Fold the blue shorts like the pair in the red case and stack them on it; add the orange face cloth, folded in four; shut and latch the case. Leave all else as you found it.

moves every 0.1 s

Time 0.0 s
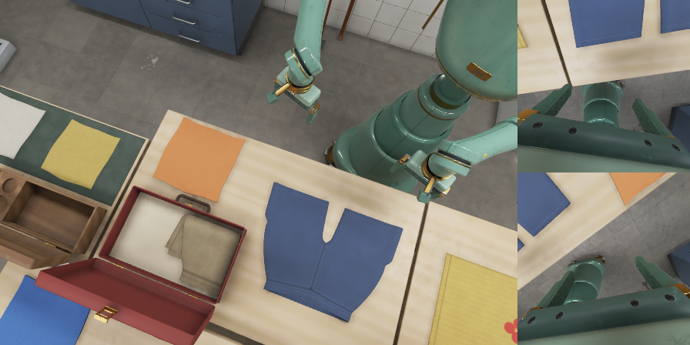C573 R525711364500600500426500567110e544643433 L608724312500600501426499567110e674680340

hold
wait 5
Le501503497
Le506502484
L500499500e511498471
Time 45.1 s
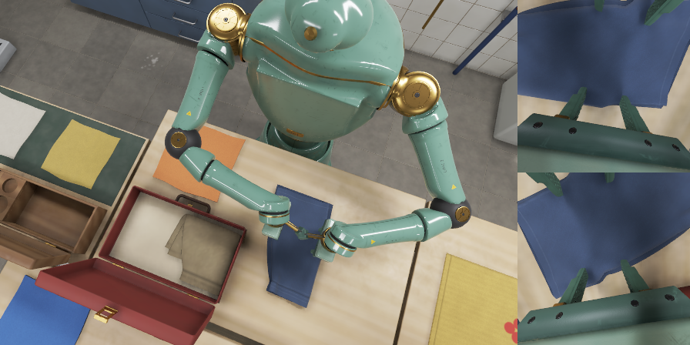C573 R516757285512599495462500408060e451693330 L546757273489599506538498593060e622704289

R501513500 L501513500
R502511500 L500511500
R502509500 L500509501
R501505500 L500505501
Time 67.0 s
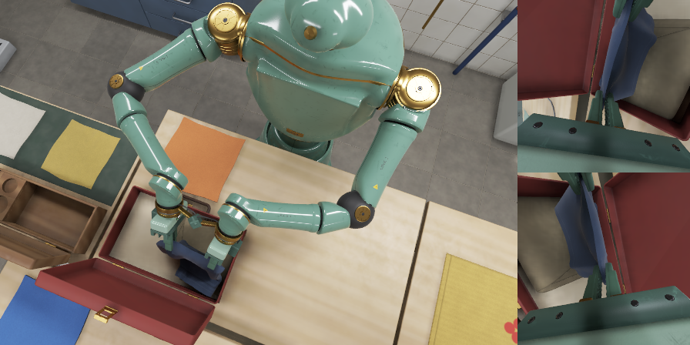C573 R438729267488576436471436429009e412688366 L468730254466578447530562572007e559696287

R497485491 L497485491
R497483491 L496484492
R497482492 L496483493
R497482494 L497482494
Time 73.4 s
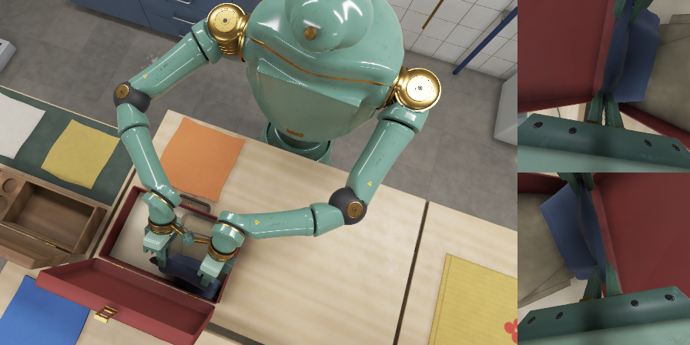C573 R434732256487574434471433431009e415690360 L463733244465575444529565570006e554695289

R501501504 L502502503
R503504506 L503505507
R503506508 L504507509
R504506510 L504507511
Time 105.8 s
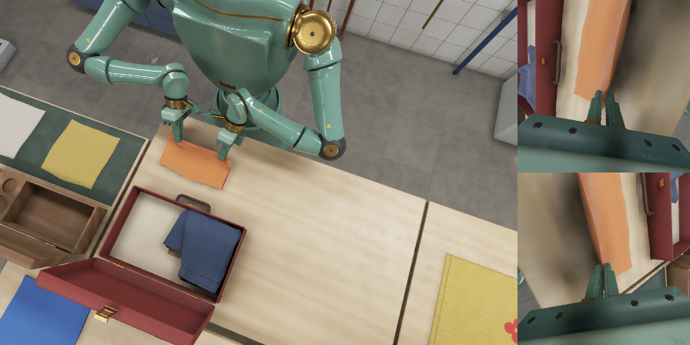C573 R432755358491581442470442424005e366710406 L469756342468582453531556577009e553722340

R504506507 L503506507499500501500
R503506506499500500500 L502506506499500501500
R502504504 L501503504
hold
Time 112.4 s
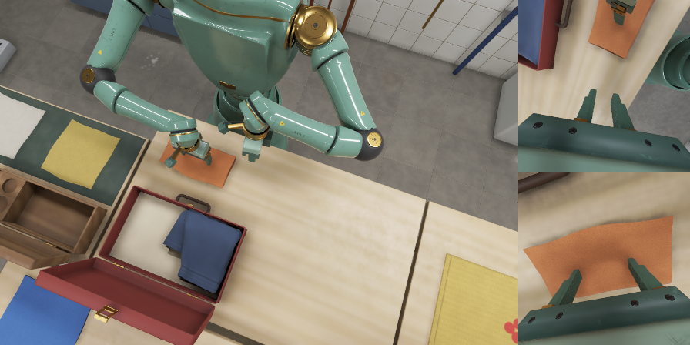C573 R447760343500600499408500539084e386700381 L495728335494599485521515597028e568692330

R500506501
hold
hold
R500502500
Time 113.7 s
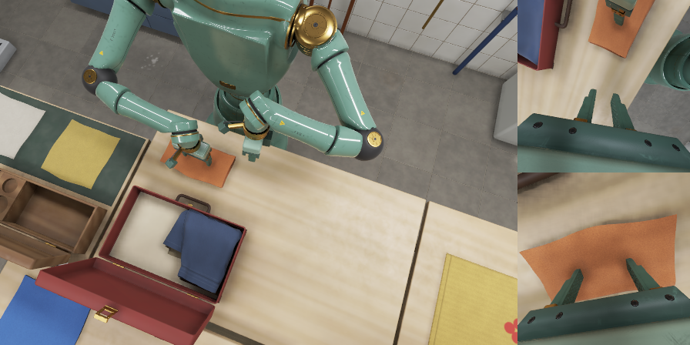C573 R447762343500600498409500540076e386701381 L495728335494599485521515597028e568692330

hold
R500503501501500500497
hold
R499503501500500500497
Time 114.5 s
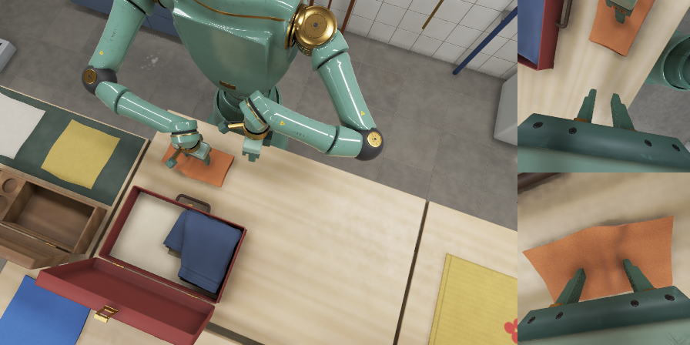C573 R447762343500600498409500541066e386701381 L495728335494599485521515597028e568692330

hold
R500503501500500500497
hold
R499503501500500500497
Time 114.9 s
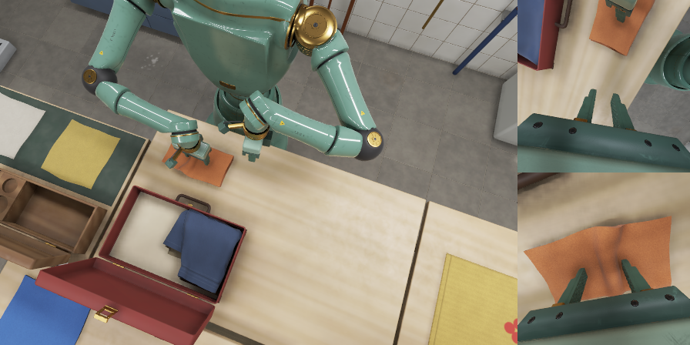C573 R447762343500600498409500541061e386701381 L495728335494599485521515597028e568692330

hold
R500503501500500500497
hold
R500503501501500500497
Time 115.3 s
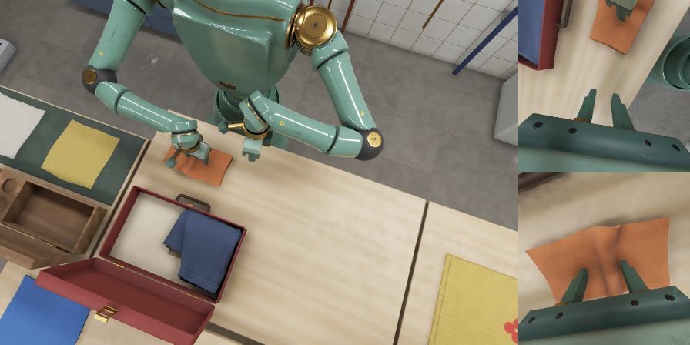C573 R447762343500600498409501541055e386701381 L495728335494599485521515597028e568692330

hold
R500503501500500500497
hold
R499503501500500500497
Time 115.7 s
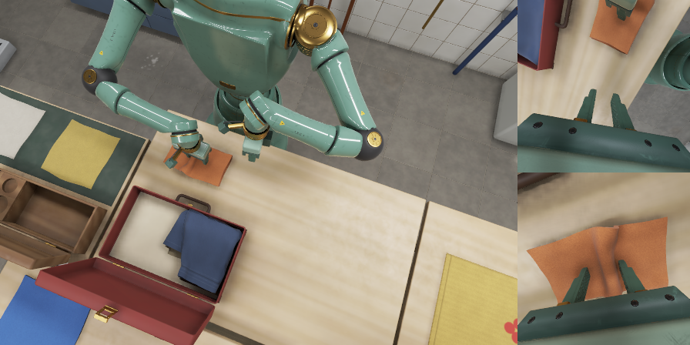C573 R447762343500600498409501541050e386701381 L495728335494599485521515597028e568692330

hold
R500503501500500500497
hold
R500503501501500500497
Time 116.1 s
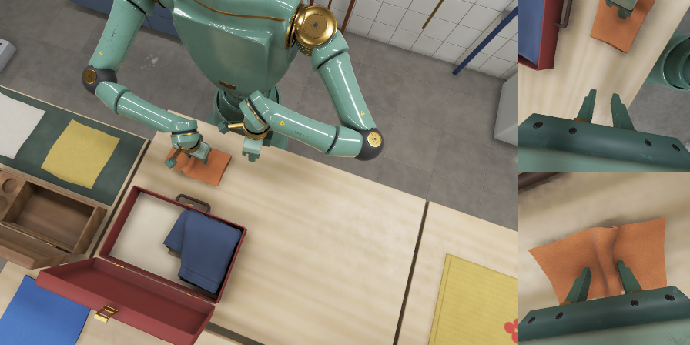C573 R447762343500600498409501541045e386701381 L495728335494599485521515597028e568692330

hold
R499503501500499500497
hold
R500503501500500500497
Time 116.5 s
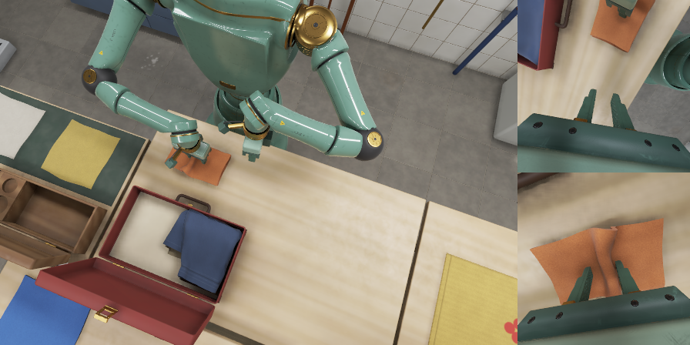C573 R447762343500600498409501540040e386701382 L495728335494599485521515597028e568692330

hold
R500503501500500500497
hold
R499503501501500500497
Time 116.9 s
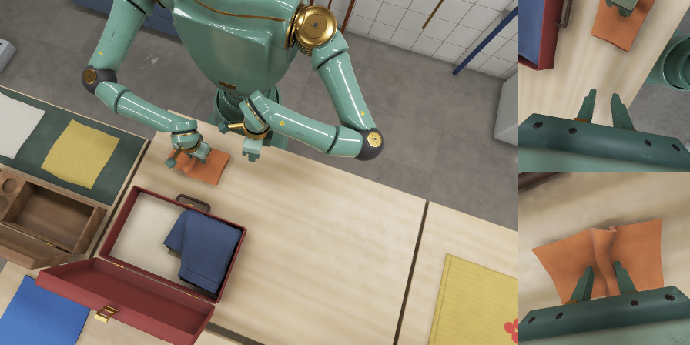C573 R447762343500600498409501541035e386701382 L495728335494599485521515597028e568692330

hold
R500503500500500501497
hold
R499503501500500500497
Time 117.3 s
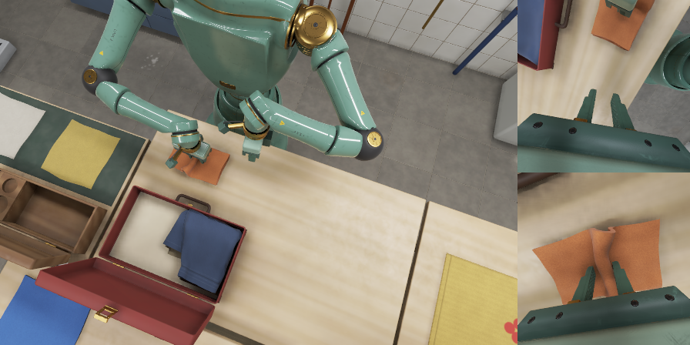C573 R447762343499600499409500541030e386701381 L495728335494599485521515597028e568692330

hold
R500503501500500500497
hold
R500503501501500500497
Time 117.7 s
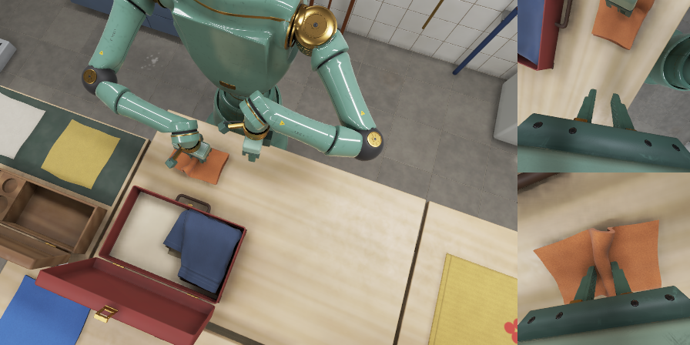C573 R447762343500600498409500541026e386701381 L495728335494599485521515597028e568692330

hold
R499503501500500500497
hold
R499503501500500500497
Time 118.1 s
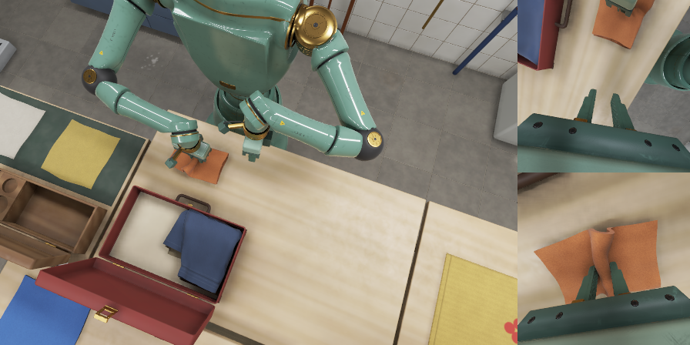C573 R447762343500600498409500541022e386701381 L495728335494599485521515597028e568692330

hold
R500503501500500500497
hold
R500503501501499500497
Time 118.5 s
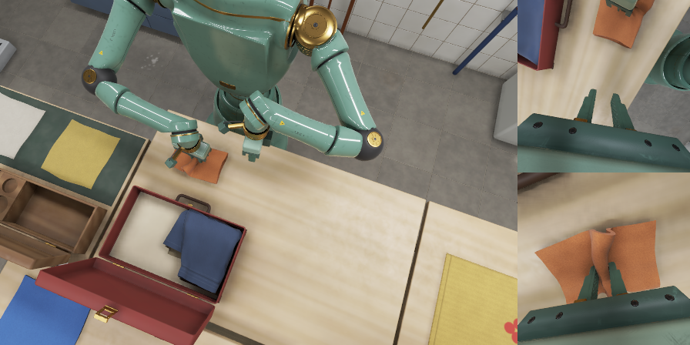C573 R447762343500600498409501541018e386701381 L495728335494599485521515597028e568692330

hold
R500503500500500500497
hold
hold
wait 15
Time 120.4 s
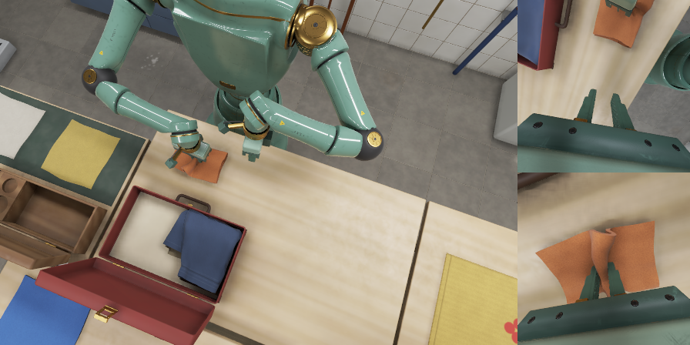C573 R447762343500600499409501541016e386701381 L495728335494599485521515597028e568692330

R499501501500500500496
R499499501
R499496501500500500496
R499493501
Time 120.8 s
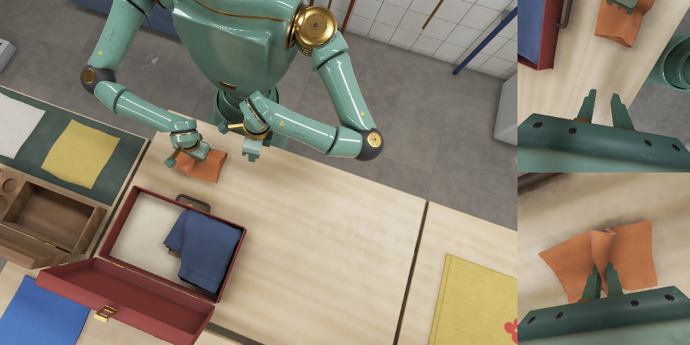C573 R447760343500600498409501541012e385701381 L495728335494599485521515597028e568692330

R499489501500500500497
R500485500
R500483500501500500497
R499481501
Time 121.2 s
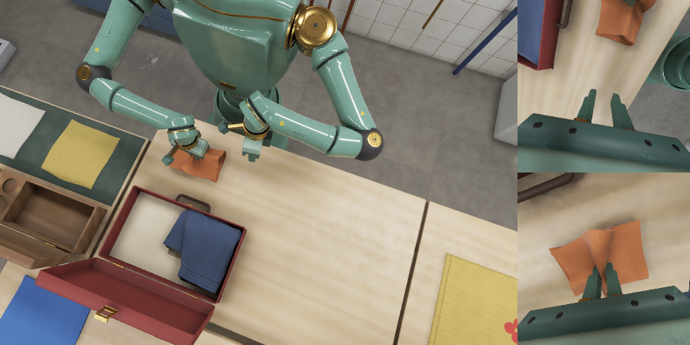C573 R447754343500600499409501541011e384696380 L495728335494599485521515597028e568692330

R498481501
R498480500500499501500
R498481500500496501500
R497482500500492500500e497492500
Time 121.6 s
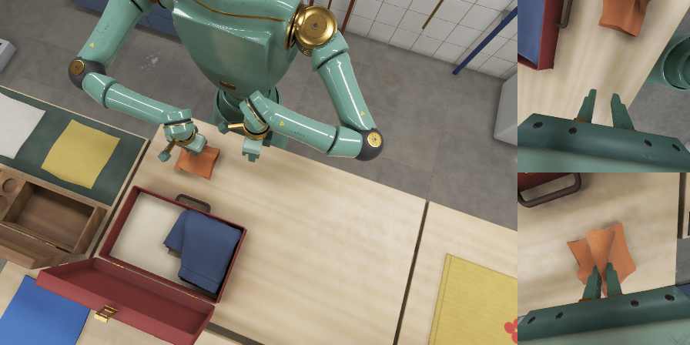C573 R446745343499600499407500537010e383690379 L495728335494599485521515597028e568692330

R495480499500489500500e496493501
R494480499500488500500
R493480498500487500500
R492480498500487500500
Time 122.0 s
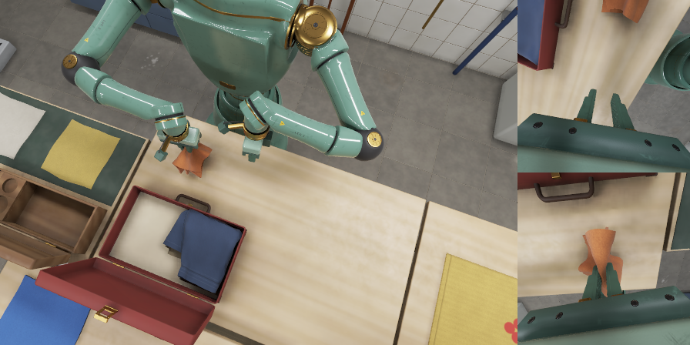C573 R443737343500600498402501519010e381686380 L495728335494599485521515597028e568692330

R491480498500487500500
R490480498500487501500
R491483499501487501500
R490485499500487500500
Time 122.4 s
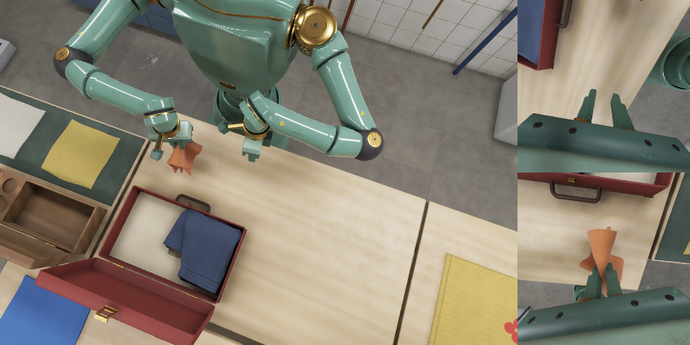C573 R439729342500600499400500500010e378681381 L495728335494599485521515597028e568692330

R490488498500487500500
R490490498500487501500
R490491498499486502500e496501503
R490491499498485502500
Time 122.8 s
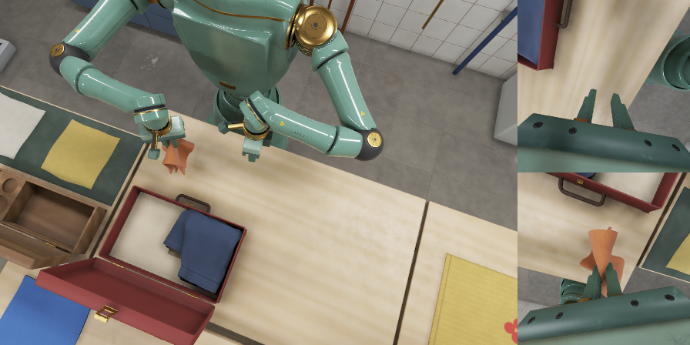C573 R434725341499600497402499479010e376680382 L495728335494599485521515597028e568692330

R489492499498485502500
R489492498498486503500
R489492498498485503500
R489492497498485502500
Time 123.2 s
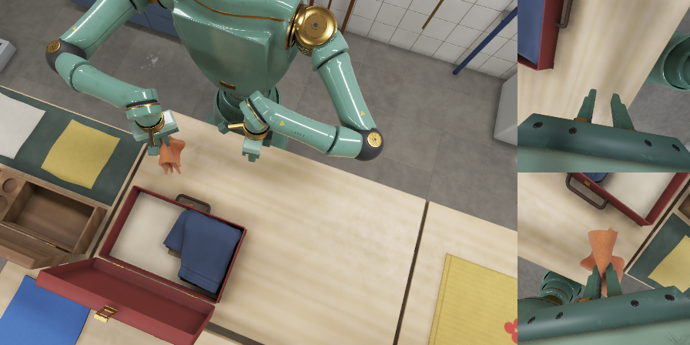C573 R429721340497600494410494458010e374680384 L495728335494599485521515597028e568692330

R489493497498485502500
R488493498498485503500
R488494498498485503500e495505505
R488495498499486502500e496508505
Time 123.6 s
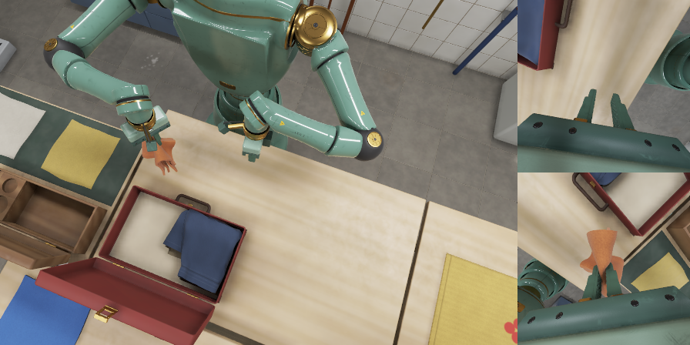C573 R424718338495599490422490439010e371681386 L495728335494599485521515597028e568692330

R488496498499486502500
R488496497498485502500
R487496497498485503500
R487497498498486503500
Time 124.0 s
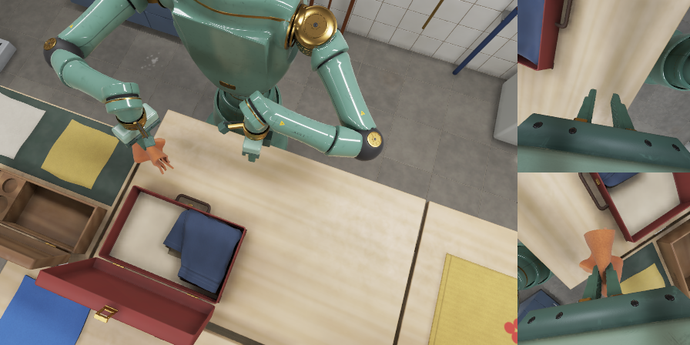C573 R419717337494599487437486423010e369684389 L495728335494599485521515597028e568692330

R487498498498485502500
R488498497498486502500
R492499498498492502500
R497499500499497501500
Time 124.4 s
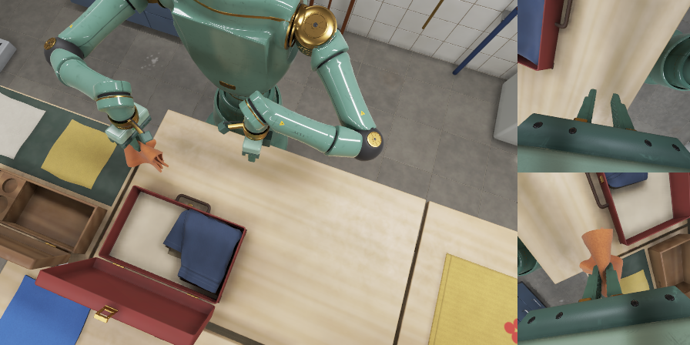C573 R414716336494598483450483415010e367687391 L495728335494599485521515597028e568692330

hold
hold
R500500500
hold
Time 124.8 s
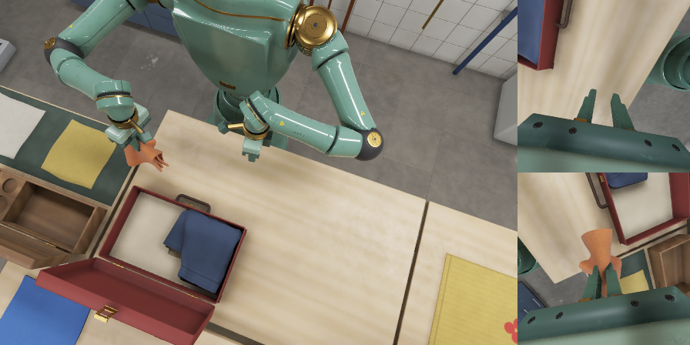C573 R414716336494598483451483415010e367687392 L495728335494599485521515597028e568692330

hold
hold
hold
hold
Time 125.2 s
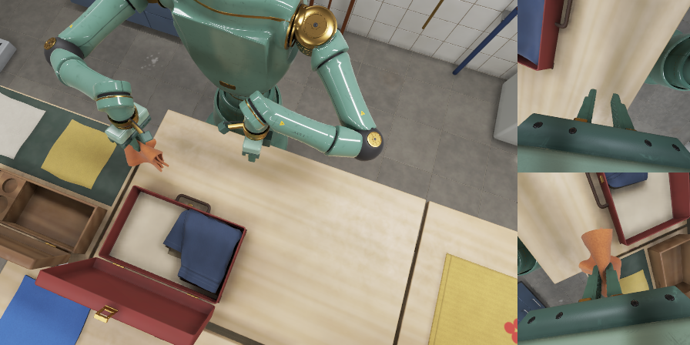C573 R414716336494598483451483415010e367687392 L495728335494599485521515597028e568692330

hold
hold
hold
hold
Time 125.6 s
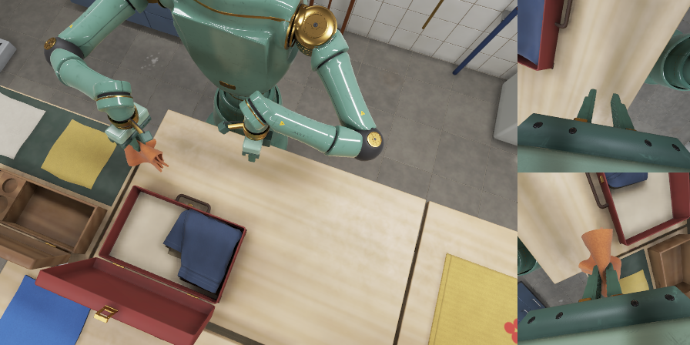C573 R414716336494598483451483415010e367687392 L495728335494599485521515597028e568692330

hold
hold
hold
hold
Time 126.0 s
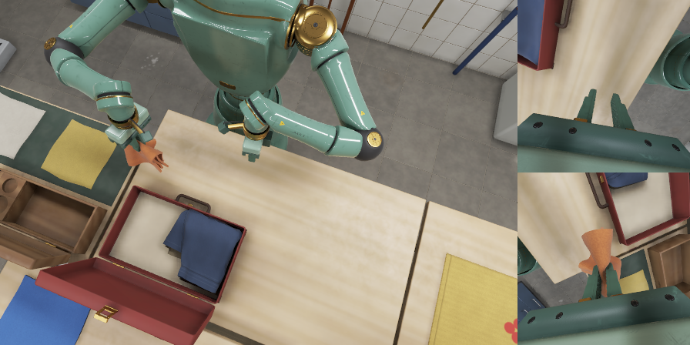C573 R414716336494598483451483415010e367687392 L495728335494599485521515597028e568692330

hold
hold
hold
hold
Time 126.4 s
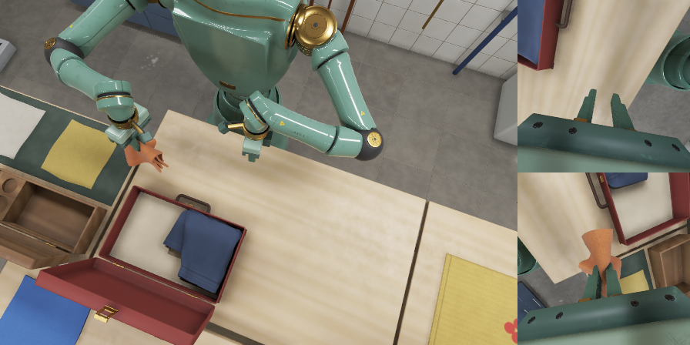C573 R414716336494598483451483415010e367687392 L495728335494599485521515597028e568692330

hold
R503503498502498500500
R507507495503497499500
R509509493504497498500
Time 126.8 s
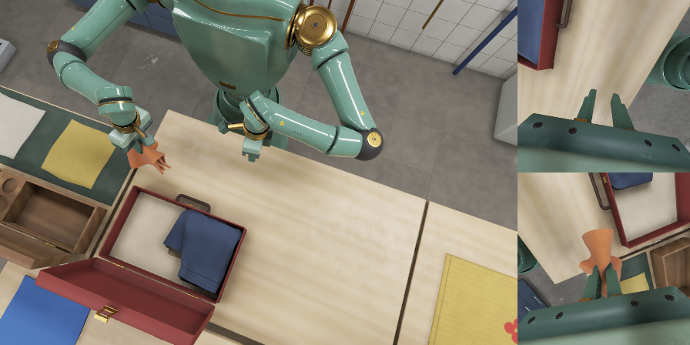C573 R416718334496599486453486413010e369688390 L495728335494599485521515597028e568692330

R509510492504496498500
R509511492504495499500e514511490
R509512492505495499500
R510512493505496498500
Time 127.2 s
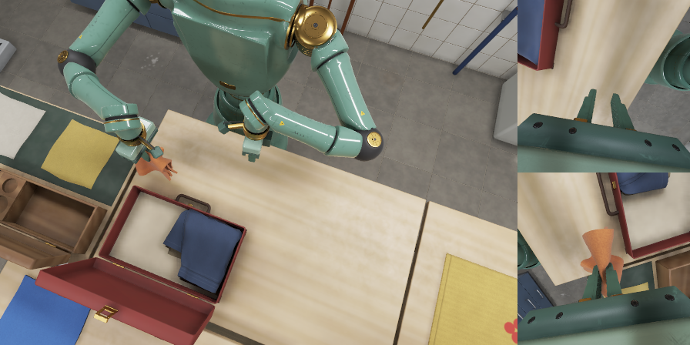C573 R420724331499600494458494409010e374692386 L495728335494599485521515597028e568692330

R510511494504496498500
R509509494504496499500
R507507495503497499500
R504504497502498499500
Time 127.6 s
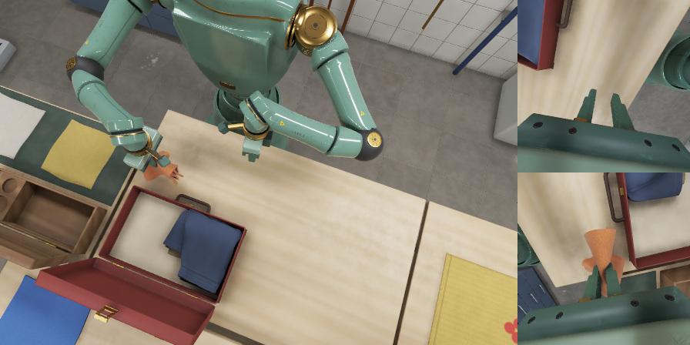C573 R423728328501600500462500407010e379694383 L495728335494599485521515597028e568692330

hold
hold
hold
hold
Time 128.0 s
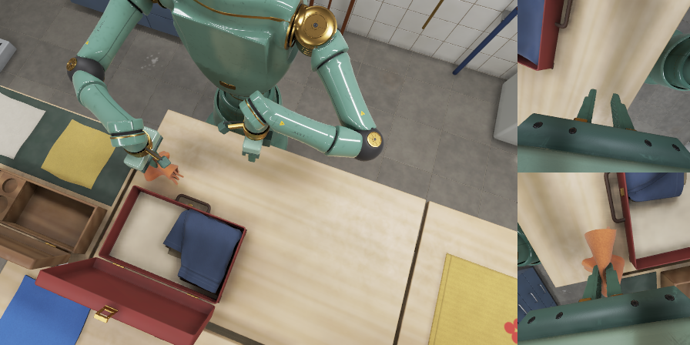C573 R423728328501600500463500407010e380694383 L495728335494599485521515597028e568692330

hold
hold
hold
hold
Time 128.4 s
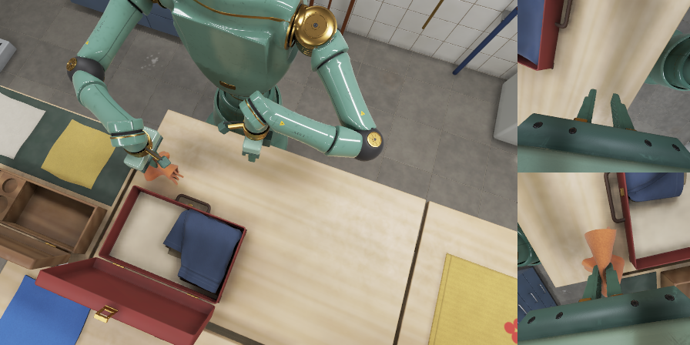C573 R423728328501600500463500407010e380694383 L495728335494599485521515597028e568692330

hold
R499499503500500500500 B501500502
R497499506500501500500 B503501504
R495500509 B505501507
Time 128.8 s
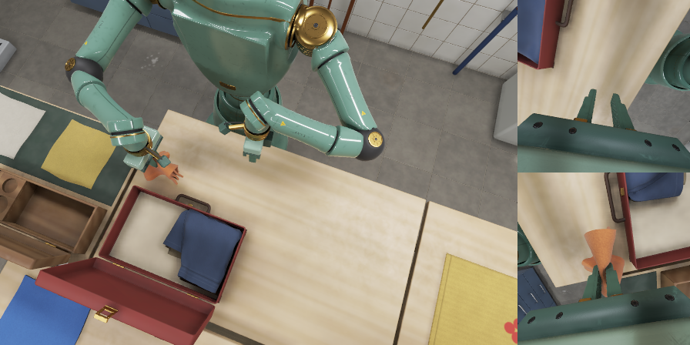C573 R423728328501600499463500407010e379694382 L496728334495599485520515597028e568692330

R493500512500502500500 B507501510
R492500515500503500500 B509502512
R491499518501503500500 B511503514
R490500520501503500500 B512503517
